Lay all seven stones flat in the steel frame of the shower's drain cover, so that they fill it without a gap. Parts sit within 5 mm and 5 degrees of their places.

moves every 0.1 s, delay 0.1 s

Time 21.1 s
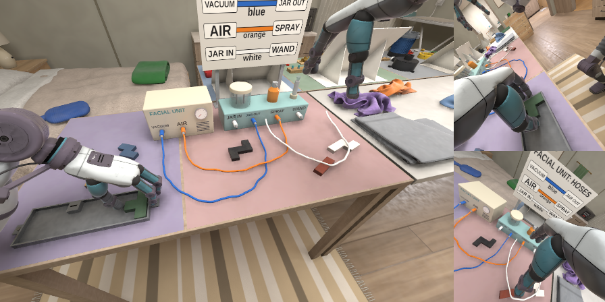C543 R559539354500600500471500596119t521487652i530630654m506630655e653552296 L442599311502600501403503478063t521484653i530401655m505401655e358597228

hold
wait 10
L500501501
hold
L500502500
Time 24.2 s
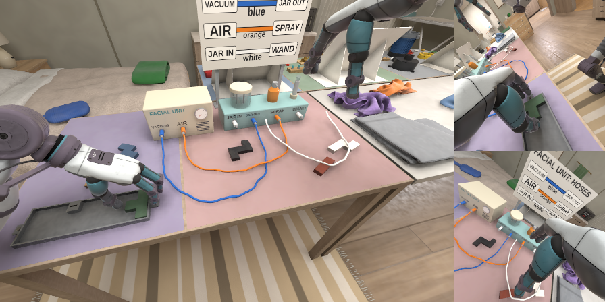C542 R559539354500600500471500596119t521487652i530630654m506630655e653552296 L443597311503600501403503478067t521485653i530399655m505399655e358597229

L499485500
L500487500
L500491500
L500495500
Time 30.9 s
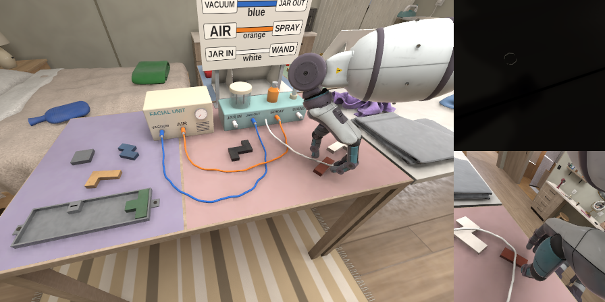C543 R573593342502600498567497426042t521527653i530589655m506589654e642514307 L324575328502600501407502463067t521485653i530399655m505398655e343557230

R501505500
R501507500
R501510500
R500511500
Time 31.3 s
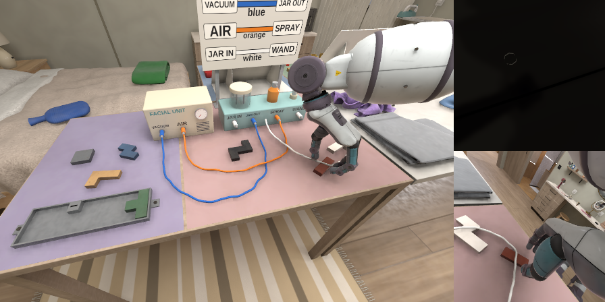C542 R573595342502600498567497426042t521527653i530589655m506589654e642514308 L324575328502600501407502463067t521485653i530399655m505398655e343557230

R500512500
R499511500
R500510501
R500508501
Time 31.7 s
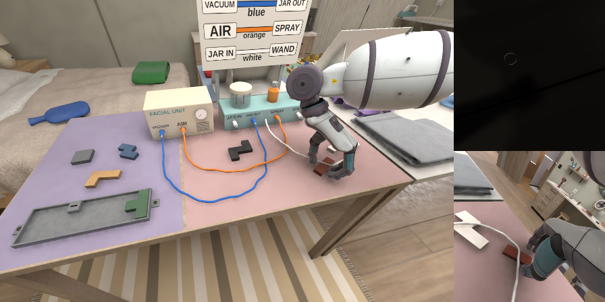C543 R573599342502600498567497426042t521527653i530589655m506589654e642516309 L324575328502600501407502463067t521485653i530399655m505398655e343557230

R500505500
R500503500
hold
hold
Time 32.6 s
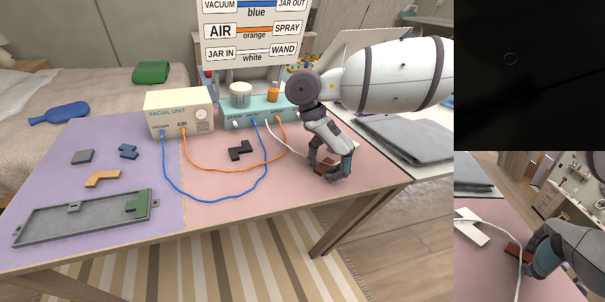C543 R573602343502600498567497426033t522531653i530584655m506585655e641517309 L324575328502600501407502463067t521485653i530399655m505398655e343557230

Rt500509500i500495500m500495500
Rt500499500i500499500m500500499
Rt500505498i500495498m500498499
Rt501511496i500491497m500496498
Rt502516495i500489496m500495498
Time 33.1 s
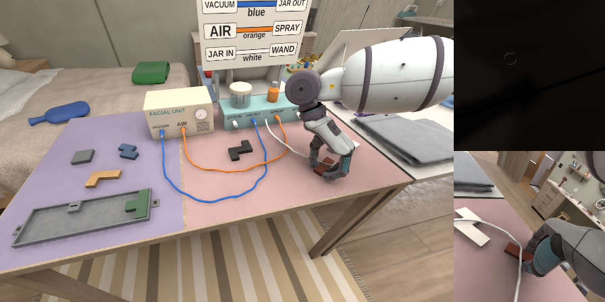C542 R573602343502600498567498426025t521535654i530580655m506580655e641517309 L324575328502600501407502463067t521485653i530399655m505398655e343557230

hold
R500500501t501516496i500489497m500494499
Re499496500
Rm500494498 Le499499498
R500501501
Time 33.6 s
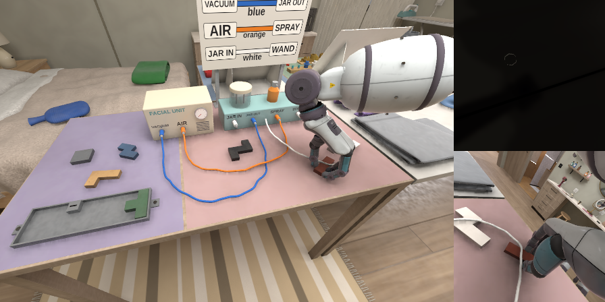C542 R573601343502600498567497426022t521536653i530578655m506579655e641516309 L324574328502600501407502463067t521485653i530399655m505398655e343557230

hold
R501501500
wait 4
R499501499
R498501498
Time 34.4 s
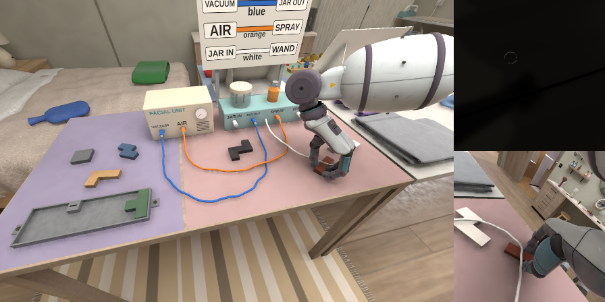C542 R573601343502600498567498426022t521536653i530577655m505578654e641515309 L324574328502600501407502463067t521485653i530399655m505398655e342556230

R496501497
R494501495
R492501493
R491501492
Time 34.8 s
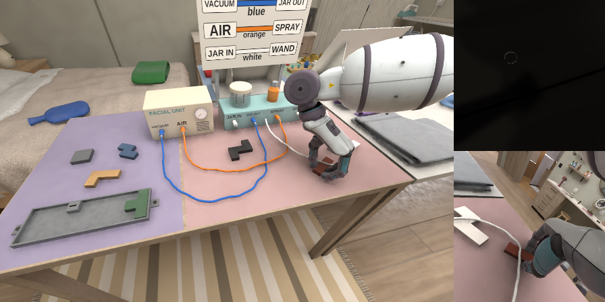C542 R572601342502600499567498426022t521536653i530578655m505578654e640515310 L324574328502600501407502463067t521485653i530399655m505398655e342556230

R490501492
R490500492
R490500491
R490500491
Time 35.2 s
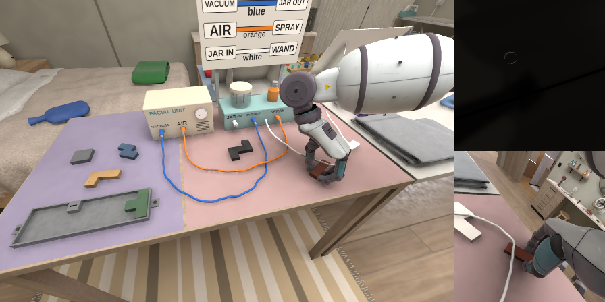C542 R568601338502600499567498426022t521536653i530578655m505578654e639515311 L324574328502600501407502463067t521485653i530399655m505398655e342556230

R490500492
R490500493
R491500493
R493500494
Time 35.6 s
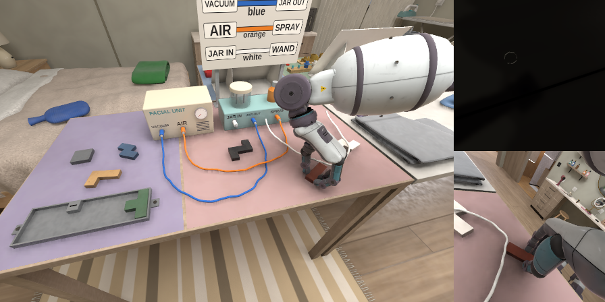C542 R564601335502600499567498426022t521536653i530578655m505578654e637515313 L324574328502600501407502463067t521485653i530399655m505398655e342556230

R496500497
R498500499
hold
R499500500
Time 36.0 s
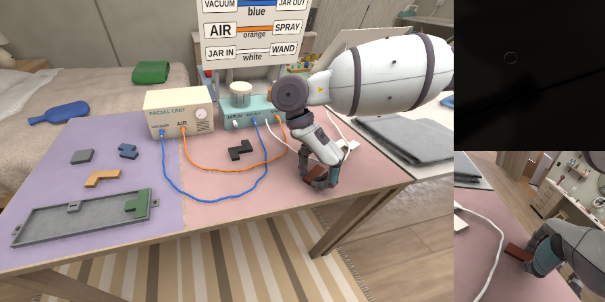C543 R562601333502600499567498426022t521536653i530578655m505578654e636514314 L324574328502600501407502463067t521485653i530399655m505398655e342556230

hold
R500500500
Rt502517496
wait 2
R500499500
R500498500
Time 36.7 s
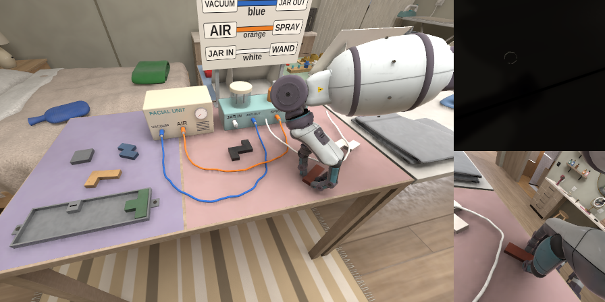C542 R562601333502600498567498426022t521536653i530577655m505578654e636514314 L324574328502600501407502463067t521485653i530399655m505398655e342556230

R499495500e499495500
R498493500
R497491500
R497490499
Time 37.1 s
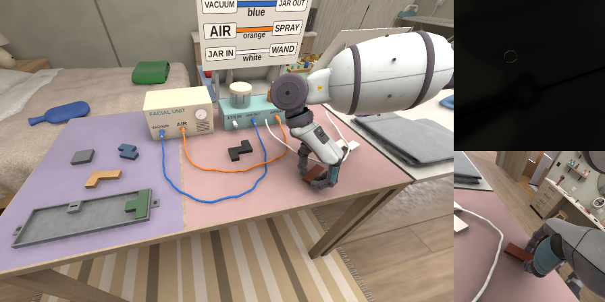C543 R561600333502600498567498426022t522536653i530578655m505578654e635514314 L324575328502600501407502463067t521485653i530399655m505398655e342557230

R497489500
R497491500
R498495500
R499497500
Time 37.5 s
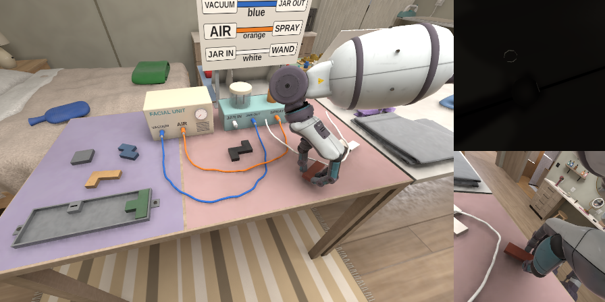C543 R560596333502600498567498426022t522536653i530578655m505578654e635512314 L324575328502600501407502463067t521485653i530399655m505398655e342557230

hold
hold
hold
R498498501
R495495501500501500500
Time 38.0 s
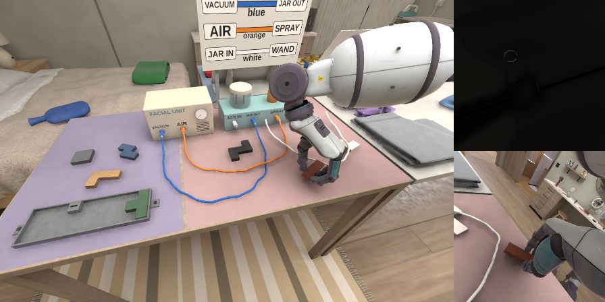C543 R560596333502600498567498426022t522536653i530578655m505578654e635512314 L324575328502600501407502463067t521485653i530399655m505398655e342557230

R490489502500502500500
R484486503500503500500e490489506
R475486503500505500500
R468488502500506500500
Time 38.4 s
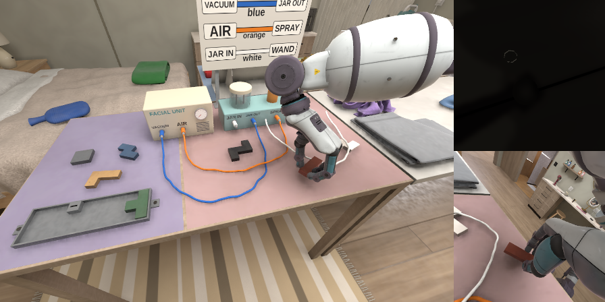C543 R556591334502600498565498424022t522536653i530578655m505578654e632509316 L324574328502600501407502463067t521485653i530399655m505398655e342557230

R463493500500506500500e472489518
R462498497500505501500
R462500497500505501500
R462500497500506501500e470494516
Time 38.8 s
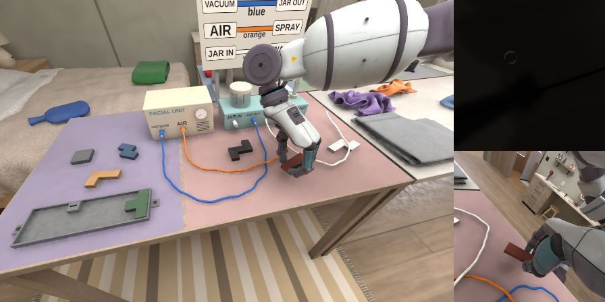C543 R543588334502600498559497419022t522536653i530578655m505578654e621505323 L324574328502600501407502463067t521485653i530399655m505398655e342556230

R462500496500506500500
R461499496500506500500
R461499496500506501500
R461500496500506501500e470495512
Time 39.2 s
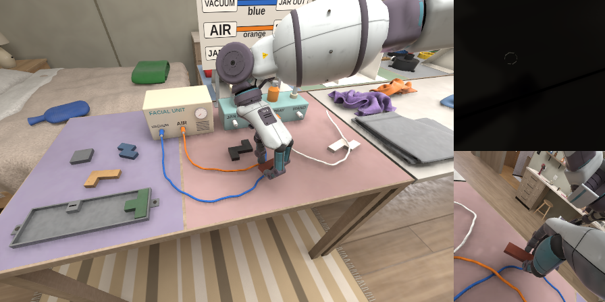C543 R527588332502600498552497415022t522536653i530578655m505578654e608502330 L324574328502600501407502463067t521485653i530399655m505398655e342556230

R462500497500505501500
R461500497500505501500
R461500497500506501500
R463500497500506501500e470498509
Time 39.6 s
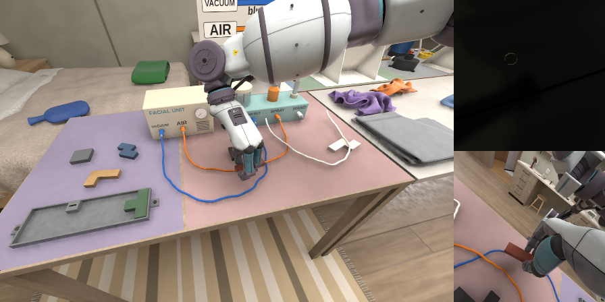C542 R511587331502600498545498411022t522536653i530578655m505578654e594501335 L324574328502600501407502463067t521485653i530399655m505398655e342556230

R462499496500506501500
R461499496500506501500
R462501495500505501500t502517495i499489497m501496499
R462500494500504501500e469499505
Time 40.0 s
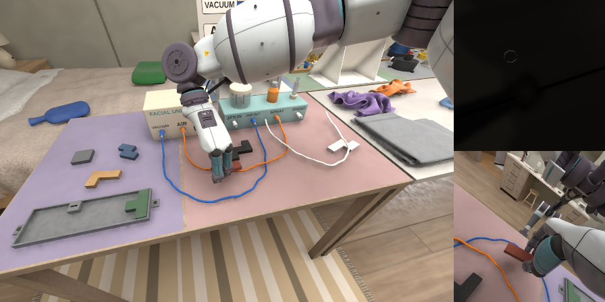C542 R492588329502600498536497407022t522536653i530578655m505578654e580502339 L324575328502600501407502463067t521485653i530399655m505398655e342557230

R462500493500504501500
R462500493500503501500
R463501493500502501500
R463502491500502501500e466501502
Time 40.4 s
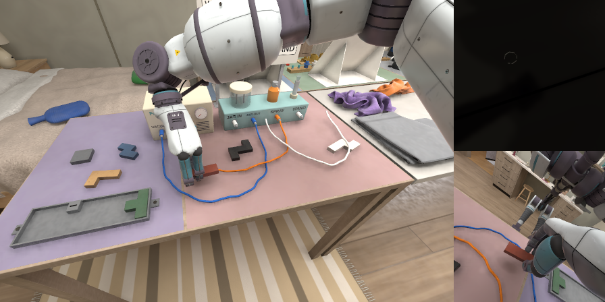C543 R476588326501600498531497405022t522537653i530578655m506579655e567501341 L324574328502600501407502463067t521485653i530399655m505398655e343556230

R463502491500502500500
R462500492500502500500
R462501492500502501500
R463501491501502501500
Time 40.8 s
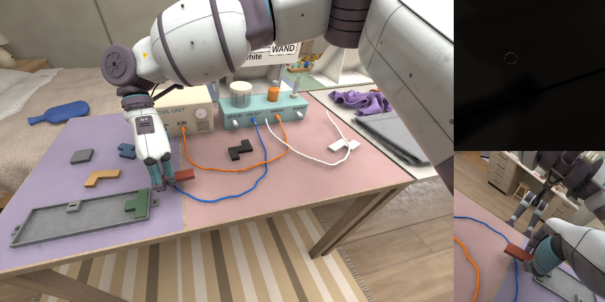C543 R461588323502600497528497404022t522537653i530578655m506579655e552502341 L324574328502600501407502463067t521485653i530399655m505398655e343556230

R464502491501502501500e468501497
R463501492500502501500
R462501492500502501500
R462502492500502500500
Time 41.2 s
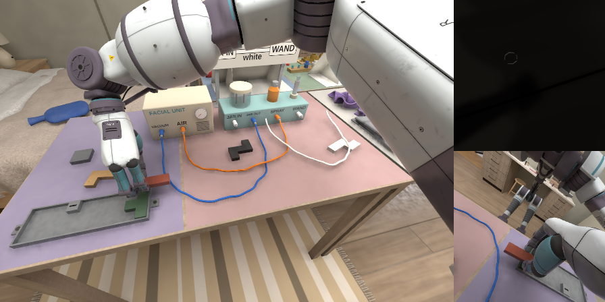C542 R445589319501600498526497403022t522537653i530578655m506579655e538504340 L324574328502600501407502463067t521485653i530399655m505398655e342556230

R463503492500502500500
R466506493500502501500
R475511494501502501500
R485514496e486506497
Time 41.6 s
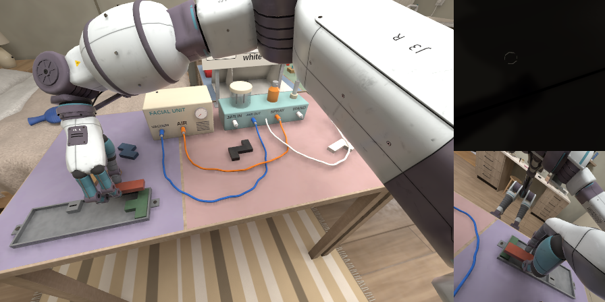C542 R429590316501600497523497403022t522537653i530578655m506579655e524508338 L324574328502600501407502463067t521485653i530399655m505398655e343556230

R493513498
R497509500
R499505500
hold
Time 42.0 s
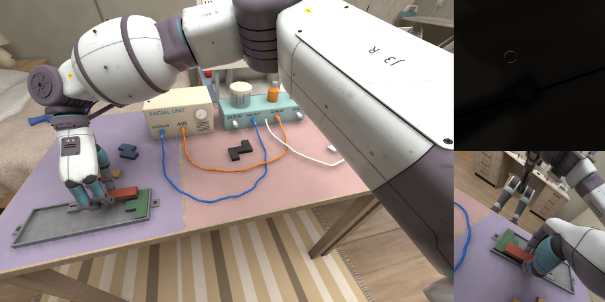C542 R425596315501600498522498402022t522537653i530578655m506579655e519511337 L324575328502600501407502463067t521485653i530399655m505398655e342557230

hold
R500500500
hold
R499501500
R499501500500499500500
R499501500
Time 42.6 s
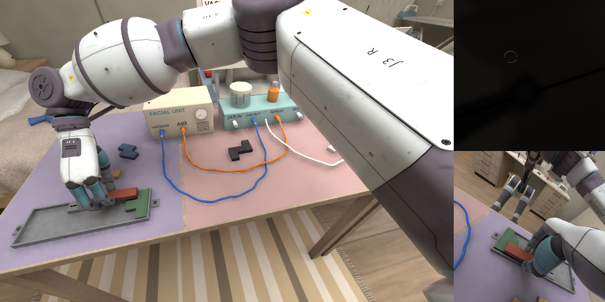C543 R424597315501600498522498402022t522537653i530578655m506579655e519511337 L324574328502600501407502463067t521485653i530399655m505398655e342557230

R499501499
R499501499
hold
hold
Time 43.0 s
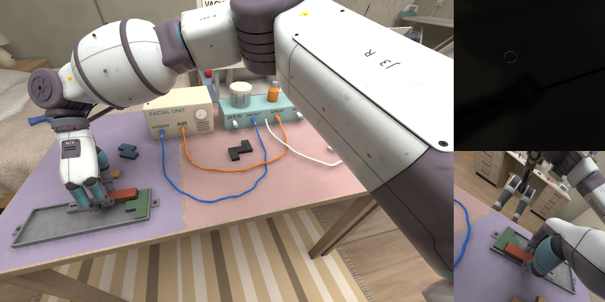C543 R424597315501600498523498403022t522537653i530578655m506579655e518512337 L324574328502600501407502463067t521485653i530399655m505398655e342557230

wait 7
R500500500
hold
R501501500
hold
R501501500
R500502500
hold
